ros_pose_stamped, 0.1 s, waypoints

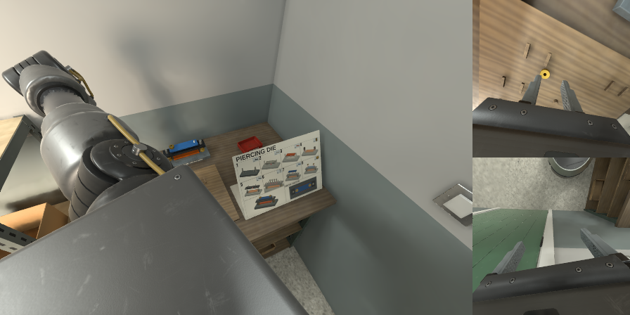R 512 -341 438, 0 0 -100, 0 100 0, 110. L 85 639 94, 0 -1 -100, 100 -8 1, 39. Base. Head 52 48. Camera 99 62 801, 42 53 -74, 78 -62 0
right_pose: {position: {x: 0.5115, y: -0.3414, z: 0.4384}, orientation: {x: 0.000, y: -1.000, z: 0.000, w: 0.000}}
right_gripper: {position: 0.1100}
left_pose: {position: {x: 0.0850, y: 0.6388, z: 0.0942}, orientation: {x: 0.736, y: 0.677, z: -0.002, w: 0.005}}
left_gripper: {position: 0.0390}
base: {forward: 0.0000, left: 0.0000, turn_left: 0.000}
head: {pan: 0.901, tilt: 0.834}

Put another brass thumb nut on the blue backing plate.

right_pose: {position: {x: 0.5120, y: -0.3415, z: 0.4392}, orientation: {x: 0.000, y: -1.000, z: 0.000, w: 0.000}}
left_pose: {position: {x: 0.0722, y: 0.6259, z: 0.0822}, orientation: {x: 0.701, y: 0.713, z: -0.002, w: 0.006}}
left_gripper: {position: 0.0440}
base: {forward: -0.0002, left: 0.0000, turn_left: 0.000}
head: {pan: 0.897, tilt: 0.833}
